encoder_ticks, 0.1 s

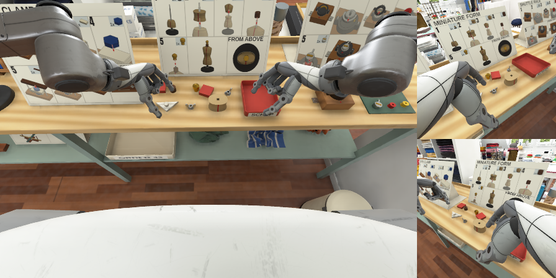R joints 75 88 -84 133 -105 24 -112, 437 -141 1011, -15 55 -82, 96 27 0, 39, tips 12 13 134, 16 88 135, 7 47 80, -11 43 72. L joints 66 77 -66 133 -116 47 -101, 459 123 987, -12 -42 -90, -98 20 3, 56, tips 10 -1 134, 17 -99 136, 6 -47 80, -11 -43 71. Torso joints 710. Base. Head 0 62. Camera 119 0 1390, 47 0 -88, 0 -100 0
2907,3053,1096,3567,850,2325,776,39,12,13,134,16,88,135,7,47,80,-11,43,72,2801,2927,1292,3565,723,2586,901,56,10,-1,134,17,-99,136,6,-47,80,-11,-43,71,710,0,0,2048,2047,2753

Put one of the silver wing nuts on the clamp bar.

2907,3054,1095,3568,850,2324,775,39,12,13,134,16,88,136,7,47,80,-11,43,71,2849,2813,1277,3555,637,2778,986,44,12,-10,134,17,-89,136,6,-47,80,-11,-43,71,711,0,0,2048,2047,2752
